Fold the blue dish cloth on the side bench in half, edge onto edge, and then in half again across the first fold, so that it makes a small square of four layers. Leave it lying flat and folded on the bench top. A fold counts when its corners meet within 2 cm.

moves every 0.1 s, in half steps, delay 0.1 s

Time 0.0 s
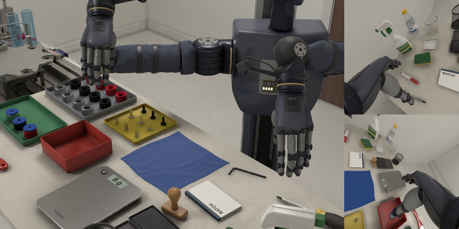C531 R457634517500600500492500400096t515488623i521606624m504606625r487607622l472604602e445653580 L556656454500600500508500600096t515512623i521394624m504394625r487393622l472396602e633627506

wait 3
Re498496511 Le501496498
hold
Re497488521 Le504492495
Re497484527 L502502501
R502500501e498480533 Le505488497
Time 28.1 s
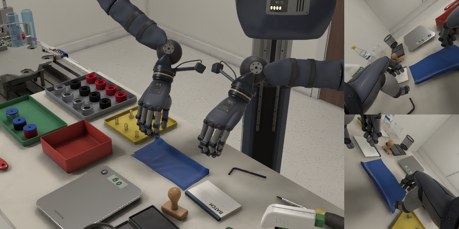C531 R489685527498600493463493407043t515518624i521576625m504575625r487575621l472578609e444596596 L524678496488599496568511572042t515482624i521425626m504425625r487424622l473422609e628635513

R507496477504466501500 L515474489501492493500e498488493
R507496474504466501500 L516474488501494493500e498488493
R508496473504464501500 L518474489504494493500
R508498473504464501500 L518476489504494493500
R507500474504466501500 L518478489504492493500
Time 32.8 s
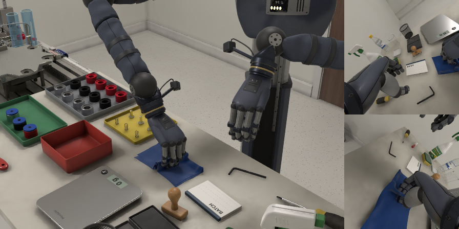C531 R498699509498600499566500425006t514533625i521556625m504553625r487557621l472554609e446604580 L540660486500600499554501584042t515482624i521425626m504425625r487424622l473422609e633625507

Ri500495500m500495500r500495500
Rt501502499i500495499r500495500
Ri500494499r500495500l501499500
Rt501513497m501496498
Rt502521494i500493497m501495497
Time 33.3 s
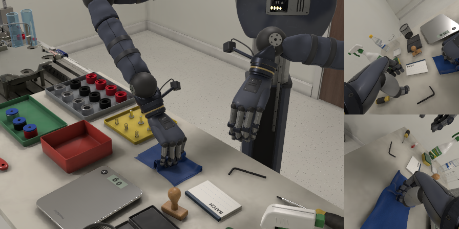C531 R498699509498600498566500425001t515533625i521550625m503548626r487549622l472549609e446604580 L540660486500600499554501584042t515482624i521425626m504425625r487424622l473422609e633625507

Rt502527491i499490496m501494497
hold
Ri499489495
R499508502
R499502502
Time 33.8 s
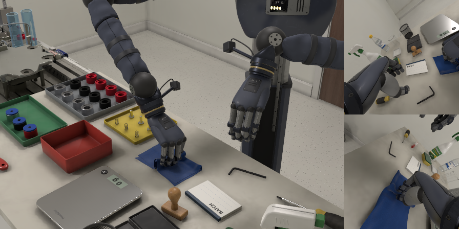C531 R498699509498600498566500425000t516536625i522551626m504549626r487547621l473549609e446604580 L540660486500600499554501584042t515482624i521425626m504425625r487424622l473422609e633625507

R500494500
R500482500
R502468501
R503448503497500497500
R500432503492500493500
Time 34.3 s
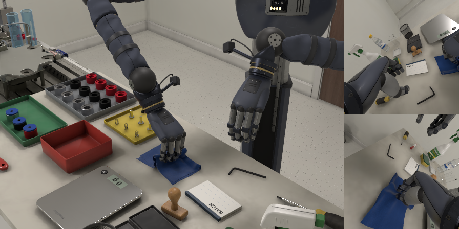C531 R498693510499600499566500425000t516538625i523552626m504549626r487547621l473549609e445602582 L539660486500600499554501584042t515482624i521425626m504425625r487424622l473422609e633625507

R499426504489500491500
R498428506486500488500
R502434494482500484500
R513448485480498480500
R520472477482498481500
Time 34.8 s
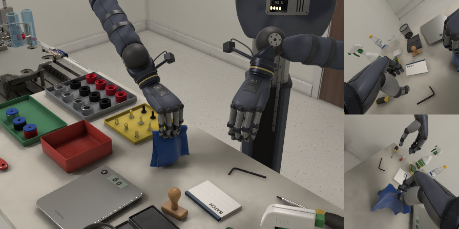C531 R498674509510598485565482426000t516538625i523552626m504549626r487547621l473549609e444595594 L539660486500600499554501584042t515482624i521425626m504425625r487424622l473422609e633625507

R520494475483500485500
R521502473485500487500
R519502479488500489500
R513502485491500492500
R511502491492500493500
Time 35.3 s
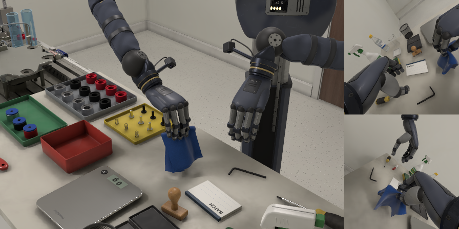C531 R504672502523593472562464430000t516538625i523552626m504549626r487547621l473549609e444597592 L539660486500600499554501584042t515482624i521425626m504425625r487424622l473422609e633625507

R511500491494500495500
R511500488494500495500e503518497 Le500500500
R511502488494500495500e503524500
R511504491494500495500e505532504
R509500489492500493500e505534507
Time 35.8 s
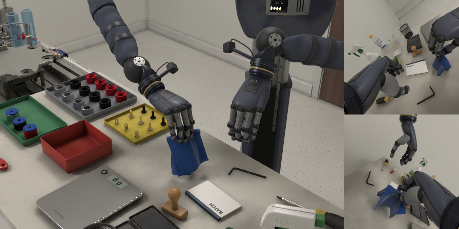C531 R507673499527590467560457433000t516538625i523552626m504549626r487547621l473549609e445601591 L539661486500600499554501584042t515482624i521425626m504425625r487424622l473422609e633625507

R511502488491500492500e505536510
R517502480489500491500e509550505
R516502479489500491500
R508500488
hold
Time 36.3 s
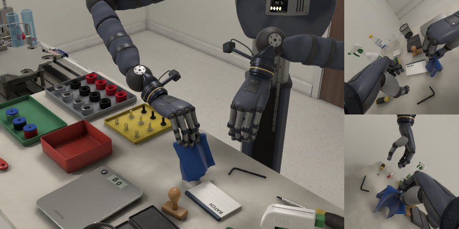C531 R510673495534585460557447437000t516538625i523552626m504549626r487547621l473549609e446612592 L539660486500600499554501584042t515482624i521425626m504425625r487424622l473422609e633625507

hold
R502500501
hold
hold
hold
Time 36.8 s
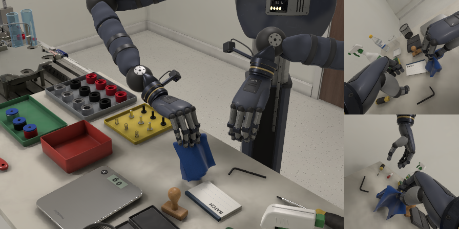C531 R511673494534585459557447437000t516538625i523552626m504549626r487547621l473549609e447613592 L539660486500600499554501584042t515482624i521425626m504425625r487424622l473422609e633625507

hold
hold
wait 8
R492510512
R480520525
R470524537502500501500
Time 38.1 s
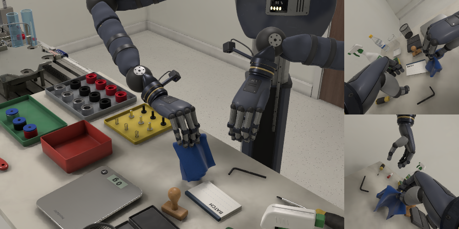C531 R510674495534585459557447437000t516538625i523552626m504549626r487547621l473549609e447613593 L539660486500600499554501584042t515482624i521425626m504425625r487424622l473422609e633625507

R462524546503500503500
R461524548505500504500
R461526548505500504500e507502549
R463532545506500505500e512512547
R464538541508500507500e512514540
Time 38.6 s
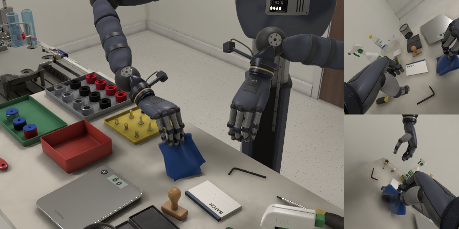C531 R500680507532587462558450436000t516538625i523552626m504549626r487547621l473549609e448613605 L539660486500600499554501584042t515482624i521425626m504425625r487424622l473422609e633625507

R468542536508500507500e513520533
R471544536508500507500e515524532
R472542532508500507500e516524527
R473540527508500507500e514520520
R477530523506500505500e508510515
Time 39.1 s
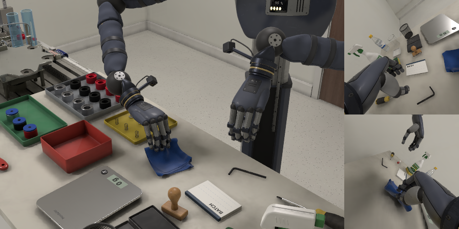C531 R491692518527591468561458432000t516538625i523552626m504549626r487547621l473549609e452619615 L539660486500600499554501584042t515482624i521425626m504425625r487424622l473422609e633625507

R481520521505500504500e504502511
R489510512503500503500e500496506
Re498496499
hold
hold
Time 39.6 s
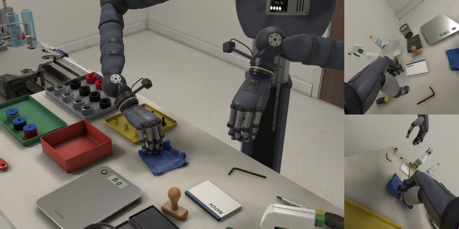C531 R486697522524593471562462431000t516538625i523552626m504549626r487547621l473549609e453620618 L539660486500600499554501584042t515482624i521425626m504425625r487424622l473422609e633625507

hold
R503500497
R504500495
R507500495
R507502495
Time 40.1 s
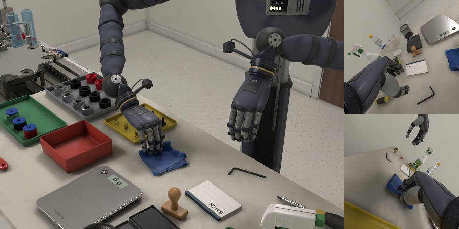C531 R487697521524593471562462431000t516538625i523552626m504549626r487547621l473549609e453620617 L539660486500600499554501584042t515482624i521425626m504425625r487424622l473422609e633625507

hold
hold
hold
R499496502t501519492i498491496m500496497r500502501l499502500
R497494503t499504497i498504499m500508499r499513502l497512501
R495490506502500501500t499486499i499520501m500519500r499522501l499524501
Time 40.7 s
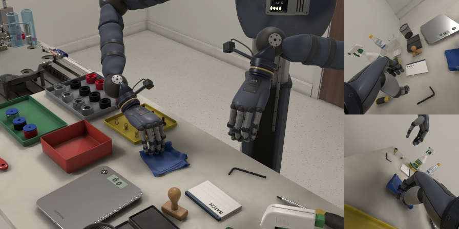C531 R487697521524593471562463431000t516538625i522553626m504549626r487548622l472550609e453620616 L539660486500600499554501584042t515482624i521425626m504425625r487424622l473422609e633625507

R495486509505500504500t499480500i499518500m501522500r500522500l501525500e496482507
R494482510506502505500t499478501i500519500m501516500r501514499
R492478509508506507500t499489500i500509499m500511499r501510499l501508499
R493468505511508509500t500496500m500505500e484448494
R499460502515510510500i500501500e483438493
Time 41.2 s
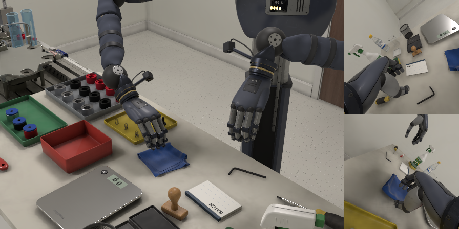C531 R485692524518595475561469427041t515518624i521575625m504574625r487574622l472577610e451614618 L539660486500600499554501584042t515482624i521425626m504425625r487424622l473422609e633625507

R503456500513512509500r500501500e495464503
R504458501513512509500e507496522
R500460503513514509500e511510523
R495456506513518509500e512508529
R489446512515526508500e521520540
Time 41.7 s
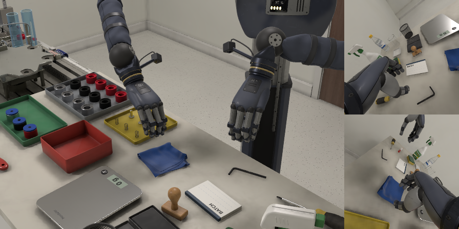C531 R485681524507599486554484417043t515518624i521576626m504575626r487576622l472578610e451607621 L539660486500600499554501584042t515482624i521425626m504425625r487424622l473422609e633625507

R487444515515530508500e528536544
R488446516513530506500e529544531
R491454513512526505500e523542520
R492462512510520504500e516536509
R495474506506512502500e510524504
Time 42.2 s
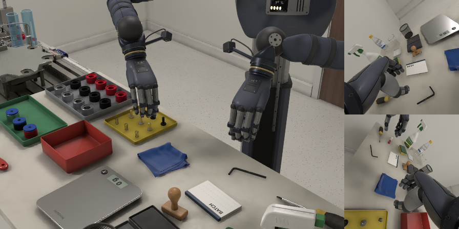C531 R481666529499600497532498405043t515518624i521576626m504575626r487576622l472578610e457616630 L540660486500600499554501584042t515482624i521425626m504425625r487424622l473422609e633625507

Re504510498
hold
hold
Rm500501500r500501500
R501506498500508500500t500495500i500505500m500506500r500506500l500506500e507518501
R503512497500520500500e517540499
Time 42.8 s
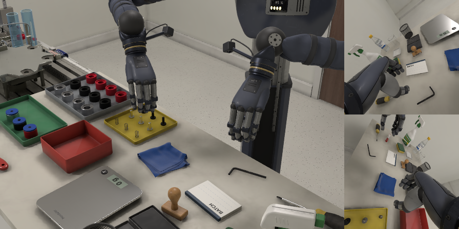C531 R481664529498600499528500404043t515518624i521576626m504575626r487576622l472578610e459619630 L539660486500600499554501584042t515482624i521425626m504425625r487424622l473422609e633625507

R505516494500528500500r500504500e527558497
R505520491501534498500e525556493
R506522490500536500500e519542490
R506522490500536500500
R506520490498536499500
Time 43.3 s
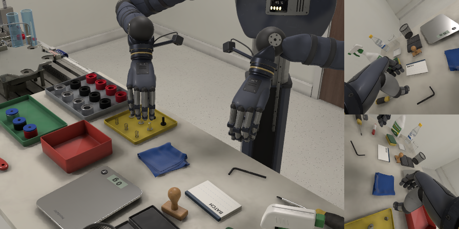C531 R482669527498600500502500400053t515513624i521581626m504581626r487582622l472584610e464632629 L539660486500600499554501584042t515482624i521425626m504425625r487424622l473422609e633625507

R505520491498536499500
R507520492500536500500
R508520494500536500500
R508520494500538500500
R507518492500536500500
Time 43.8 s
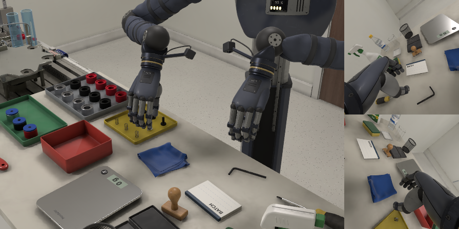C531 R483675525500600500467500406053t515513624i521581626m504581626r487582622l472584610e469642625 L539660486500600499554501584042t515482624i521425626m504425625r487424622l473422609e633625507

R505518494500536500500
R507522495500536500500
R510528495500536500500
R510532495500536500500
R511530496500536500500e538538472
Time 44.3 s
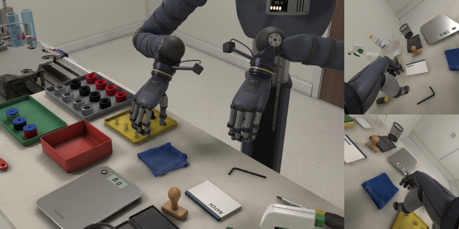C531 R485681523500600500436500423053t515513624i521581626m504581626r487582622l472584610e479654618 L539660486500600499554501584042t515482624i521425626m504425625r487424622l473422609e633625507

R511526496500536500500e535534472
R510522498500530500500
R508516499500522500500
R503508500502512501500
R500502500
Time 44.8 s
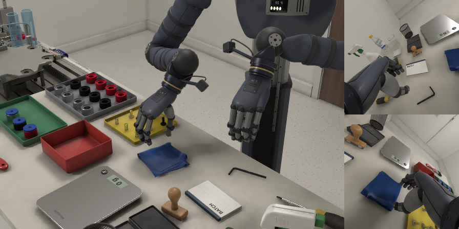C531 R488688523500600499416500446053t515513624i521581626m504581626r487582622l472584610e488663612 L539660486500600499554501584042t515482624i521425626m504425625r487424622l473422609e633625507

hold
hold
R500516500500498500500
R502530501
R502532501500502500500
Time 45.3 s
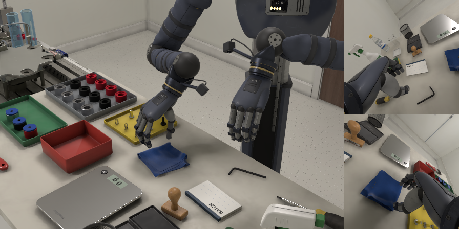C531 R488691523499600500416500446053t515513624i521581626m504581626r487582622l472584610e489663612 L539660486500600499554501584042t515482624i521425626m504425625r487424622l473422609e633625507

R500524500500508500500
R500520500500510500500
R501518498500510500500
R500516500500510500500
R500510500
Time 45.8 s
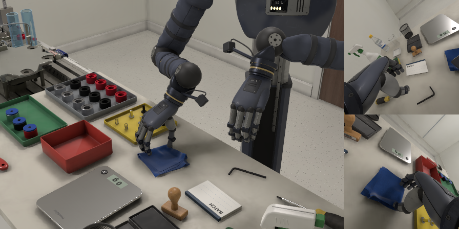C531 R488697523500600500412500453053t515513624i521581626m504581626r487582622l472584610e493665612 L539660486500600499554501584042t515482624i521425626m504425625r487424622l473422609e633625507

R502506501500502500500
R500504503
R499504502
Rt500499500
R500502500
hold
R500500500i499501500
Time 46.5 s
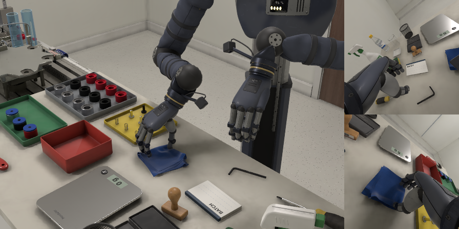C531 R488698523499600500411500455053t515513624i521581626m504581625r487582622l472584610e494666612 L540660486500600499554501584042t515482624i521425626m504425625r487424622l473422609e633625507

R500494500m499500500
R499488502
R499474502500498500500
R499462502500494500500i501500500
R493454502500486500500m501500500e470484500
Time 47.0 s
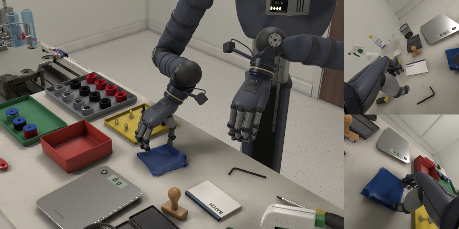C531 R488694523500600500411500454054t515512624i520581626m503581625r487582622l472584610e493666612 L539660486500600499554501584042t515482624i521425626m504425625r487424622l473422609e633625507

R486448504500478500500e457474507
R483446504500472500500e453470514
R483446507498468499500
R485454508500468500500
R486462507500466500500
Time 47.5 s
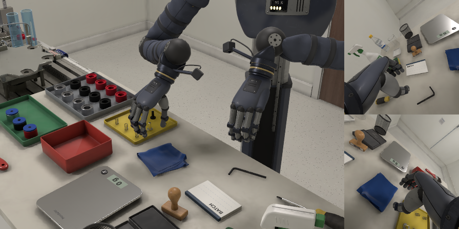C531 R484680524500600500425500434054t515512624i521581626m504581625r487582622l472584610e483659614 L539660486500600499554501584042t515482624i521425626m504425625r487424622l473422609e633625507

R486464507500466500500
R486464507500468500500
R485466508500470500500
R486468509500472500500
R491474508500476500500
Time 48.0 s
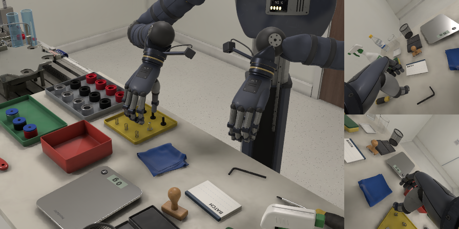C531 R480670526499600500449500414054t515512624i521581626m504581625r487582622l472584610e473648621 L539660486500600499554501584042t515482624i521425626m504425625r487424622l473422609e634625507

R493480505500482500500
R495490503500490500500
hold
hold
hold
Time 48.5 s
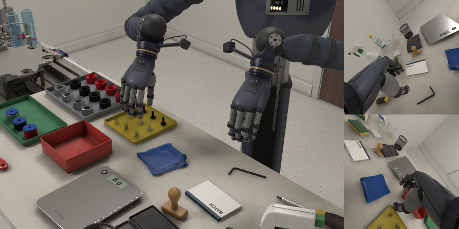C531 R478667527499600500459500409054t515512624i521581626m504581625r487582622l472584610e471644624 L539660486500600499554501584042t515482624i521425626m504425625r487424622l473422609e633625507

hold
hold
hold
hold
hold
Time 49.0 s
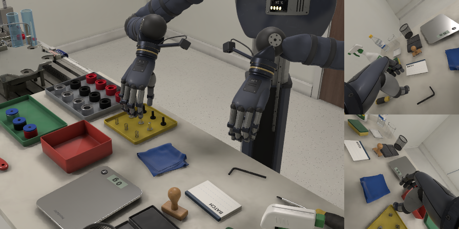C531 R478667527499600500459500409054t515512624i521581626m504581625r487582622l472584610e471644624 L539660486500600499554501584042t515482624i521425626m504425625r487424622l473422609e633625507

hold
hold
hold
hold
hold
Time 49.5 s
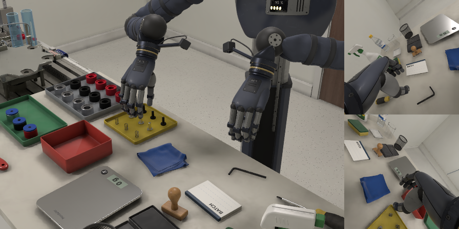C531 R478667527499600500459500409054t515512624i521581626m504581625r487582622l472584610e471644624 L539660486500600499554501584042t515482624i521425626m504425625r487424622l473422609e633625507

done
